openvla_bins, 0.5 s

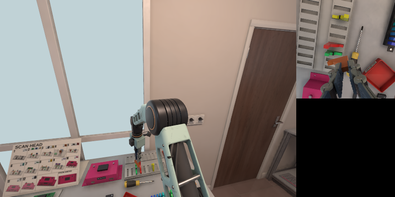R -69 403 668, 0 96 28, 60 23 -77, 13. Base. Camera 757, 0 -96 -28

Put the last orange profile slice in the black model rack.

167 122 117 128 59 108 16 128 128 128
